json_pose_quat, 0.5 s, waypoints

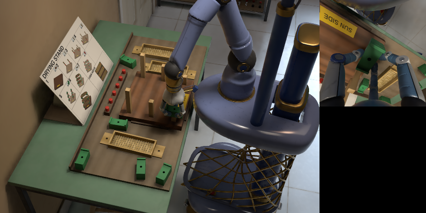R 277 187 103, 0 -6 -100, -12 99 -6, 31, tips 0 -31 147, 15 14 143, -15 14 143. Base. Camera -87 1312 1420, 24 -63 -74, -93 -36 0
{"arm": {"position": [0.277, 0.187, 0.103], "rotation": [0.003, 0.058, -0.998, 0.031], "gripper": 0.031, "thumb": [0.000, -0.031, 0.147], "index": [0.015, 0.014, 0.143], "middle": [-0.015, 0.014, 0.143]}, "base": [0.000, 0.000, 0.000]}

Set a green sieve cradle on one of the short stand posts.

{"arm": {"position": [0.277, 0.187, 0.104], "gripper": 0.034, "thumb": [0.000, -0.032, 0.147], "middle": [-0.016, 0.015, 0.143]}}
